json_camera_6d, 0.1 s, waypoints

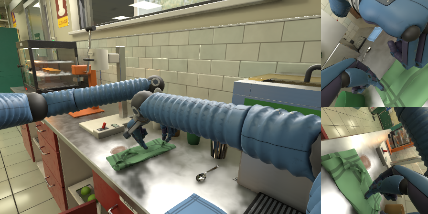R -69 154 758, 27 83 49, -67 -21 72, 0, tips 16 30 144, 15 54 143, 6 34 81, -9 31 70. L 21 134 811, 2 93 37, -56 -30 77, 0, tips 17 -33 144, 15 -54 142, 6 -35 81, -9 -31 70. Camera 1301, 1 -96 -27
{"right": {"position": [-0.069, 0.154, 0.758], "rotation": [-0.694, 0.524, -0.494, -0.667, -0.208, 0.715], "gripper": 0.000, "thumb": [0.016, 0.030, 0.144], "index": [0.015, 0.054, 0.143], "middle": [0.006, 0.034, 0.081], "ring": [-0.009, 0.031, 0.070]}, "left": {"position": [0.021, 0.134, 0.811], "rotation": [-0.830, 0.220, -0.512, -0.557, -0.302, 0.774], "gripper": 0.000, "thumb": [0.017, -0.033, 0.144], "index": [0.015, -0.054, 0.142], "middle": [0.006, -0.035, 0.081], "ring": [-0.009, -0.031, 0.070]}}

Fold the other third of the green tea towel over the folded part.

{"right": {"position": [-0.066, 0.170, 0.759], "rotation": [-0.697, 0.522, -0.492, -0.664, -0.210, 0.718], "gripper": 0.000, "thumb": [0.015, 0.030, 0.144], "index": [0.015, 0.053, 0.143], "middle": [0.006, 0.035, 0.081], "ring": [-0.009, 0.031, 0.070]}, "left": {"position": [0.021, 0.148, 0.826], "rotation": [-0.759, 0.252, -0.600, -0.651, -0.292, 0.701], "gripper": 0.000, "thumb": [0.015, -0.030, 0.143], "index": [0.015, -0.054, 0.142], "middle": [0.006, -0.034, 0.082], "ring": [-0.009, -0.032, 0.070]}}
